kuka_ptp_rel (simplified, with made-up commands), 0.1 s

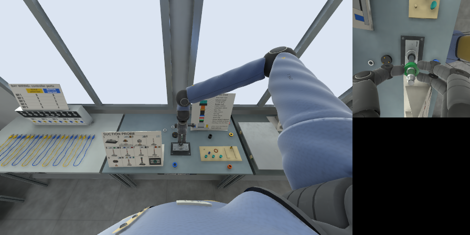R joints 91 33 -117 119 -65 -13 3, 599 -128 193, 2 1 -100, -98 17 -1, 26, tips 0 -26 158, 15 22 160, -15 23 160. Torso joints 933. Base. Head -9 48. Camera 136 -18 946, 66 -10 -75, -16 -99 0

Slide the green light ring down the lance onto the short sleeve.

PTP_REL {A1 -0.51, A2 -0.12, A3 -0.41, A4 -0.42, A5 0.55, A6 -0.50, A7 -0.38}
GRIP(11.5)
SET_torso({t1 -3.2})
